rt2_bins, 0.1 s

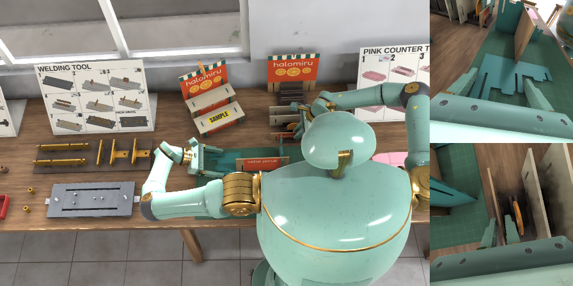R 470 36 41, 0 42 -91, 100 0 0, 16. L 370 330 17, 2 -90 -44, -100 -3 0, 93. Base. Camera -429 197 1507, 51 9 -86, 1 -100 -10

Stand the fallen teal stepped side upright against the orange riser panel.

0 128 128 136 128 128 128 217 128 128 128 127 128 128 62 128 128 128
